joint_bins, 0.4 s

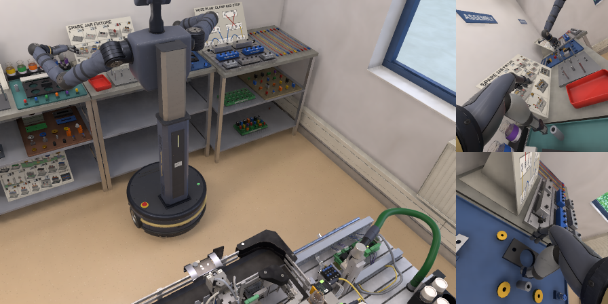R joints 90 49 -117 73 -113 85 -52, 569 -477 52, 0 0 -100, -12 -99 0, 67, tips 15 8 124, 23 90 125, 6 90 125, -10 40 65, -22 39 59. L joints 38 39 -6 63 102 -91 -76, 581 328 143, 15 -48 -86, -25 83 -50, 96, tips 15 12 123, 21 -106 124, 4 -106 125, -13 -107 122, -28 -104 102. Torso joints 731. Base. Camera -1597 701 1247, 61 -45 -65, -53 -84 8

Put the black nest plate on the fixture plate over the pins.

124 123 121 121 131 119 131 177 128 125 128 128 128 128 128 128 128 128 128 128 128 128 128 128 128 128 128 128 128 128 255 128 128 128 128 128 128 128 128 128 128 128 128 128 128 128 128 128 128 128
